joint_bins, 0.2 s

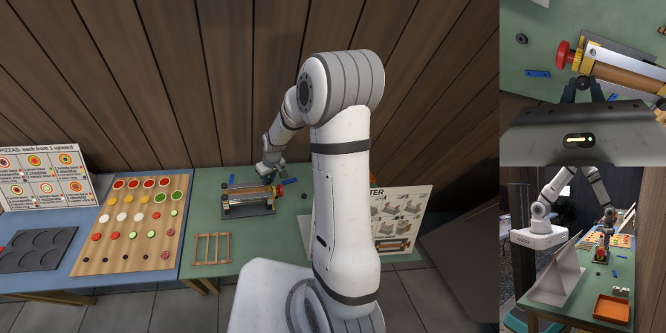R joints -23 32 117 1 31 -18, 490 185 148, 0 1 -100, -66 75 1, 25. Torso joints 602. Base. Camera 0 166 810, 64 13 -76, 20 -98 0

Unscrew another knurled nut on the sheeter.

127 128 128 127 128 40 0 128 128 128 128
